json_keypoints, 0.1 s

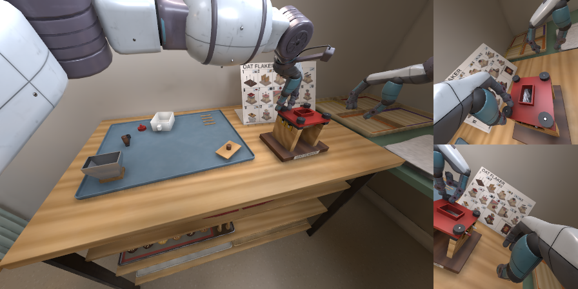R 704 -590 166, 11 5 -99, 99 11 11, 45, tips 22 25 153, 29 90 155, 6 91 154. L 760 -323 169, 0 0 -100, -75 67 0, 0, tips 5 -44 153, 39 -71 156, 9 -56 86. Camera 264 -9 397, 78 -8 -62, -11 -99 0
{"right": {"points": [691.0, -595.6, 285.5, 671.4, -593.5, 162.7, 736.1, -586.2, 170.0], "thumb": [21.7, 24.8, 152.8], "index": [29.5, 90.4, 154.6], "middle": [6.0, 90.9, 154.2]}, "left": {"points": [759.6, -323.1, 288.6, 752.4, -316.5, 168.6, 767.4, -329.8, 168.6], "thumb": [4.8, -43.6, 153.4], "index": [38.6, -71.3, 155.6], "middle": [9.0, -56.1, 86.2]}}

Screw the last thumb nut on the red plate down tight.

{"right": {"points": [691.2, -595.5, 285.4, 671.6, -593.4, 162.6, 736.2, -586.1, 169.9], "thumb": [21.9, 24.0, 152.9]}, "left": {"points": [759.7, -323.1, 287.6, 751.2, -315.2, 167.6, 768.8, -331.0, 167.6], "thumb": [3.8, -39.6, 153.4], "index": [39.6, -74.3, 155.6], "middle": [9.0, -56.1, 85.9]}}
